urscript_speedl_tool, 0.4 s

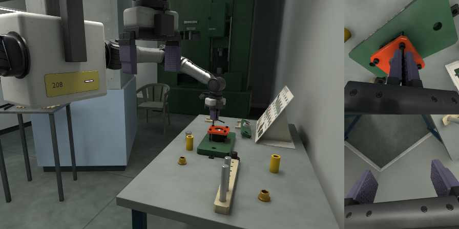R -39 30 484, 0 100 0, 75 0 66, 94. L 223 332 1192, -1 100 0, 91 0 41, 5. Base. Camera 1288, 0 26 97, 100 -1 0

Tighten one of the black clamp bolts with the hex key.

speedl(in_tool([0.000, 0.000, 0.000, 0.00, 0.00, 0.00]), a=5) # right
rq_move(0) # right
speedl(in_tool([0.000, 0.000, 0.008, 0.00, 0.00, 0.00]), a=5) # left
rq_move(255) # left
set_base([0.000, 0.000, 0.000])
